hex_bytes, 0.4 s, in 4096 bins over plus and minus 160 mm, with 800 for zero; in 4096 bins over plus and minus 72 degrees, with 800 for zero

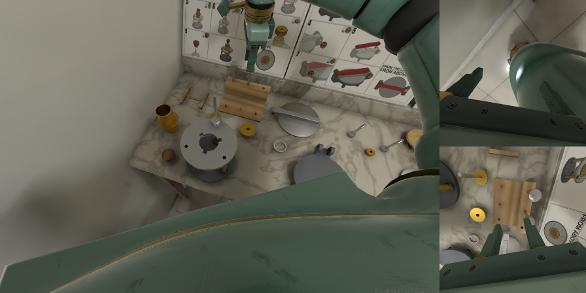R 92 346 461, 0 100 -1, -2 1 100, 42. L -240 882 -73, 0 100 0, 97 0 26, 110. Base. Head -15 64. Camera 1350, 0 90 44, 100 0 0

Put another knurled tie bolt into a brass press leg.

7269859A88008008009E6800800800800800800000800800800800800
